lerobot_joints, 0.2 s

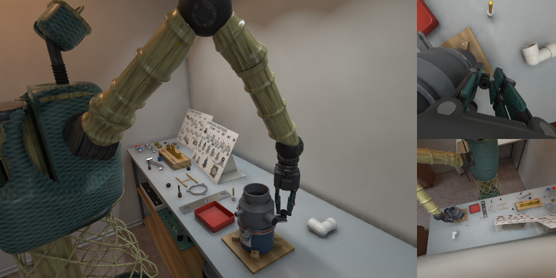R joints 153 41 -22 111 -40 -34 -42, 548 -607 149, -3 3 -100, 60 -80 -4, 24. Torso joints 661. Base. Camera -88 -1032 667, 57 75 -32, 78 -62 -7
{"j1.pos": 152.6, "j2.pos": 41.3, "j3.pos": -22.0, "j4.pos": 111.1, "j5.pos": -40.4, "j6.pos": -34.2, "j7.pos": -42.0, "grip.pos": 22, "t1.pos": 660.5, "forward.pos": 0.0, "left.pos": 0.0, "turn_left.pos": 0.0}

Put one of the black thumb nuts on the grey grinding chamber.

{"j1.pos": 148.9, "j2.pos": 36.2, "j3.pos": -24.5, "j4.pos": 110.1, "j5.pos": -28.6, "j6.pos": -31.1, "j7.pos": -22.3, "grip.pos": 11, "t1.pos": 660.3, "forward.pos": -0.1, "left.pos": 0.0, "turn_left.pos": 0.0}
